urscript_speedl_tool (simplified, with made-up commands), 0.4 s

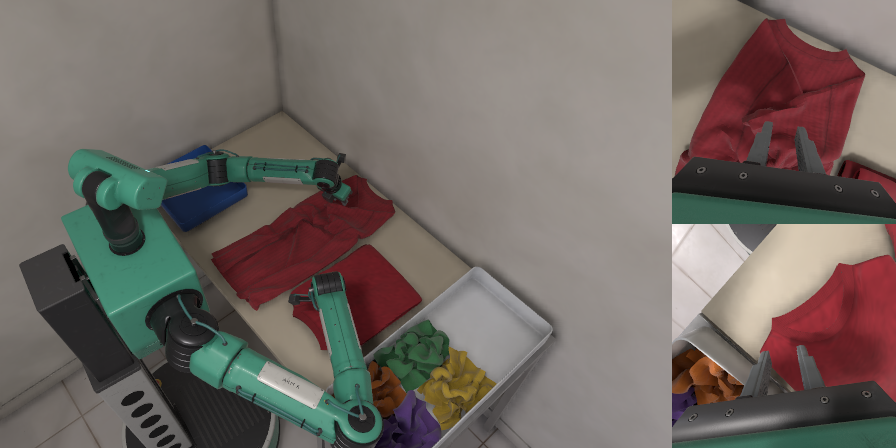R -22 1411 735, 0 100 0, -15 0 99, 34. L 11 1436 1225, 21 93 29, 81 0 -58, 30. Base. Camera 1543, 0 79 61, 100 0 0

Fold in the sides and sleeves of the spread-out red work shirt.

right: speedl(in_tool([0.000, 0.000, 0.000, 0.00, 0.00, 0.00]), a=5)
right: rq_move(177)
left: speedl(in_tool([0.143, -0.041, 0.095, 0.16, 0.01, -0.37]), a=5)
left: rq_move(186)
set_base([0.000, 0.000, 0.000])
